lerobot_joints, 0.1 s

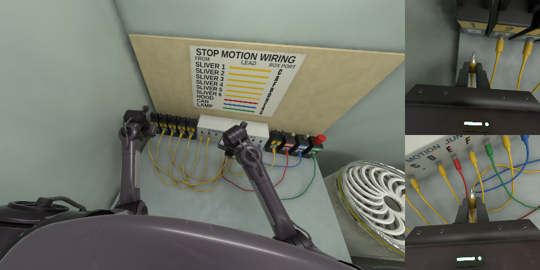R joints 11 5 -31 108 -12 -103 60, 480 -62 115, 29 -8 -95, -32 -95 -2, 13. L joints 10 3 20 99 -13 -91 -8, 533 379 83, 30 11 -95, 2 -99 -11, 13. Torso joints 825. Base. Head 10 52. Camera 129 14 679, 60 11 -79, 17 -98 0
{"right_j1.pos": 11.1, "right_j2.pos": 5.4, "right_j3.pos": -30.6, "right_j4.pos": 108.4, "right_j5.pos": -11.7, "right_j6.pos": -102.9, "right_j7.pos": 60.2, "right_grip.pos": 12, "left_j1.pos": 9.8, "left_j2.pos": 3.2, "left_j3.pos": 20.4, "left_j4.pos": 99.0, "left_j5.pos": -12.6, "left_j6.pos": -90.7, "left_j7.pos": -8.1, "left_grip.pos": 12, "t1.pos": 824.7, "forward.pos": 0.0, "left.pos": 0.0, "turn_left.pos": 0.0, "pan.pos": 10.0, "tilt.pos": 51.9}

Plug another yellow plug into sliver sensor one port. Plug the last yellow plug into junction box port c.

{"right_j1.pos": 13.6, "right_j2.pos": 2.7, "right_j3.pos": -31.3, "right_j4.pos": 104.1, "right_j5.pos": -13.4, "right_j6.pos": -101.1, "right_j7.pos": 56.6, "right_grip.pos": 0, "left_j1.pos": 11.3, "left_j2.pos": 3.5, "left_j3.pos": 20.8, "left_j4.pos": 96.5, "left_j5.pos": -13.1, "left_j6.pos": -90.5, "left_j7.pos": -9.1, "left_grip.pos": 0, "t1.pos": 824.7, "forward.pos": -0.2, "left.pos": 0.0, "turn_left.pos": 0.0, "pan.pos": 10.0, "tilt.pos": 51.9}
